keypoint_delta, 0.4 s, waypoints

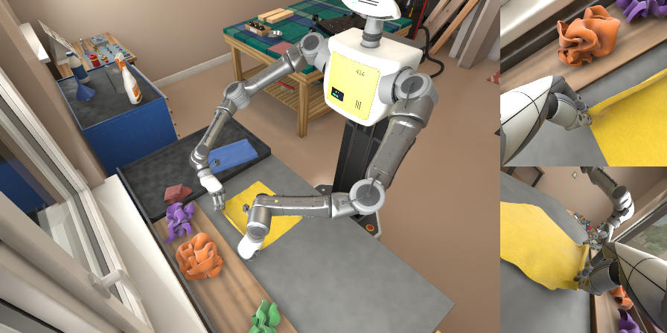R -200 1021 756, 5 92 -39, 58 -35 -73, 0, tips 18 46 134, 27 52 135, 7 51 135, -11 51 131. L -56 1020 554, 29 88 39, 71 -47 53, 0, tips 17 -41 136, 25 -54 135, 6 -51 136, -11 -51 132. Base. Camera 1061, -5 72 70, 100 7 0

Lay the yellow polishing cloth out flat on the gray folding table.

R500499499500501502500502501t502521491i494489495m499494497r500501500 L501499500500500501500500501t503475490i497513495m500507496r500499500 B517500500
